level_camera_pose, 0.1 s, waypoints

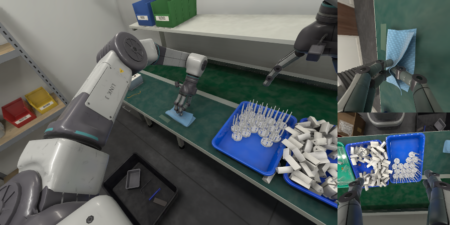R 282 276 312, 0 100 0, -73 0 68, 126, tips 0 -75 146, 12 74 147, -12 74 147. L -39 521 533, -44 79 -43, 56 62 55, 0, tips 0 2 145, 12 -9 145, -12 -6 147. Camera 551, -13 69 71, 98 19 0
R571569328500600500427500568126t500500500i500500500m500500500 L490630383456579457556562555000t500500500i500500500m500500500

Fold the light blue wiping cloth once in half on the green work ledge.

R570569328500600500427500568126 L492631385456579457556562555000t500475484i500516492m500523488
